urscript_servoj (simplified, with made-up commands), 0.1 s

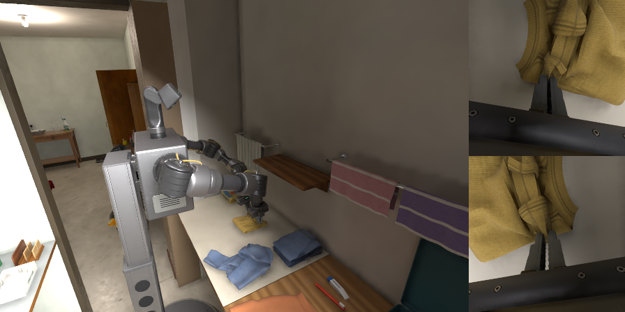R joints 68 -11 -109 52 -53 -13 59, 550 74 47, 17 16 -97, 98 4 18, 6. L joints 69 30 -106 85 -48 -20 54, 542 202 46, 19 -13 -97, -98 -10 -18, 3. Torso joints 843. Base. Camera 0 -971 874, 34 88 -33, 92 -38 -5
right: servoj([1.1947, -0.1847, -1.9015, 0.9027, -0.9166, -0.2203, 1.0293])
right: rq_move(240)
left: servoj([1.1980, 0.5176, -1.8483, 1.4785, -0.8374, -0.3491, 0.9509])
left: rq_move(249)
set_torso([0.843])
set_base([0.000, 0.000, 0.0000])

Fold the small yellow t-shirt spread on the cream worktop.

right: servoj([1.1800, -0.2162, -1.9130, 0.8056, -0.9054, -0.1690, 0.9843])
left: servoj([1.1888, 0.5000, -1.8492, 1.4216, -0.8298, -0.3169, 0.9232])
left: rq_move(255)
